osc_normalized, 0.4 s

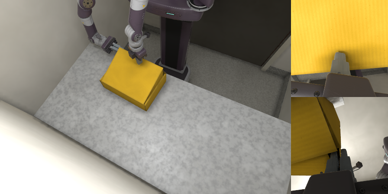R 331 -168 117, 10 99 0, -99 10 13, 8. L 389 -7 175, 0 0 -100, -39 -92 0, 0. Base. Camera 884 362 1047, -33 -25 -91, -45 89 -8

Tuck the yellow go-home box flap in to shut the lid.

[-0.015, -0.205, 0.060, 0.000, 0.000, 0.000, 0.81, 0.001, 0.000, -0.017, 0.000, 0.000, 0.000, 0.98, 0.000, 0.000, 0.000]
